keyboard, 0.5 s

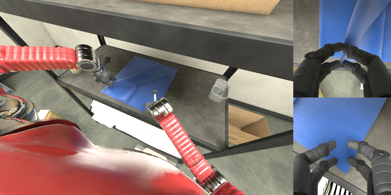R 35 532 307, -6 84 53, 100 2 8, 19, tips 18 -17 147, 18 17 147, -18 17 147, -18 -17 147. L -224 449 437, 3 93 37, 90 14 -41, 0, tips 18 4 146, 18 -5 148, -18 -9 144, -18 8 144. Head 25 54. Camera 1436, 0 81 58, 100 0 0

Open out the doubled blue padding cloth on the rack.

R> a1 r1 w1 k3 e7 j1 z5 thumb 0 -2 0 index 0 3 0 middle 0 3 0 ring 0 -3 0
